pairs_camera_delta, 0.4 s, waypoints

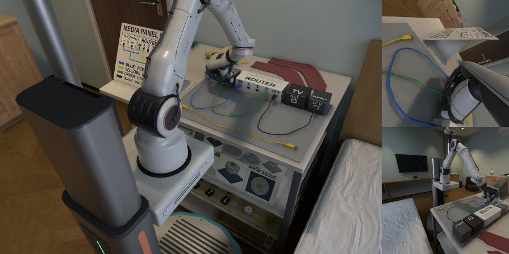R 148 -219 1392, 26 48 84, -81 -36 46, 10, tips 24 44 155, 25 89 157, 9 61 105, -14 57 94, -30 55 85. Base. Camera 797, -8 -76 -65

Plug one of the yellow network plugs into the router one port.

position x=-55 y=+14 z=-35 rotation rx=-6.2 ry=-19.7 rz=-14.9 grip=-1 thumb thumb_x=+0 thumb_y=+0 thumb_z=+0 index index_x=+0 index_y=-1 index_z=+0 middle middle_x=+0 middle_y=+0 middle_z=+0 little little_x=+1 little_y=+0 little_z=+0 | base forward=+0 left=+0 turn_left=+0.0
